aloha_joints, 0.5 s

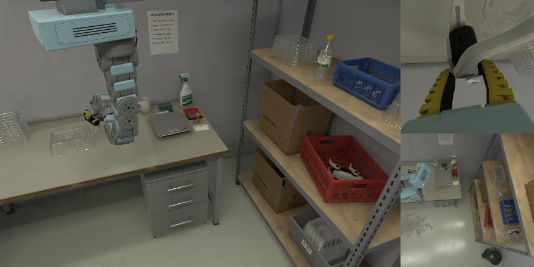R joints -85 1 -5 30 5 -27 -20, 77 568 167, -16 69 -71, -97 -23 0, 51. Torso joints 360. Base. Camera -246 -1066 1043, 48 67 -56, 81 -58 0
[-1.486, 0.012, -0.087, 0.532, 0.088, -0.474, -0.358, 0.56, 0.360, 0.000, 0.000, 0.000]

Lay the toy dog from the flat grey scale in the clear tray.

[-1.430, 0.050, -0.061, 0.492, 0.395, -0.504, -0.659, 0.45, 0.360, 0.000, 0.000, 0.000]
